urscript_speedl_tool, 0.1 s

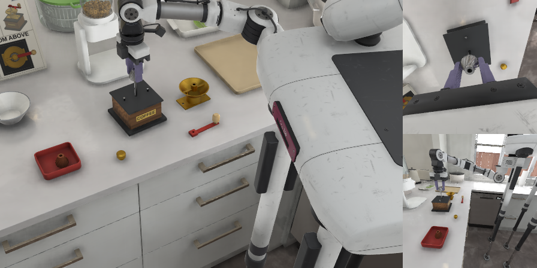R -156 941 1235, 1 100 1, 59 0 -81, 37. Camera 1116, 3 69 72, 100 -5 0

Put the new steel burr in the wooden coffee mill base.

speedl(in_tool([0.003, -0.009, 0.021, 0.00, 0.00, 0.00]), a=5)
rq_move(254)
